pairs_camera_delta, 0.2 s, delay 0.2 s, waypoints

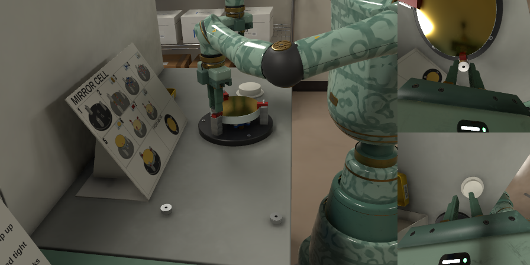R 134 -291 1418, 8 88 47, 94 -22 24, 24. L 49 -76 1137, 8 88 47, 45 39 -81, 24. Base. Camera 587, -8 -88 -48

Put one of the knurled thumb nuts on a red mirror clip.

R: position x=+0 y=+0 z=+0 | L: position x=+0 y=+3 z=+1 rotation rx=+2.5 ry=+24.5 rz=+13.0 grip=-24 | base forward=+0 left=+0 turn_left=+0.1
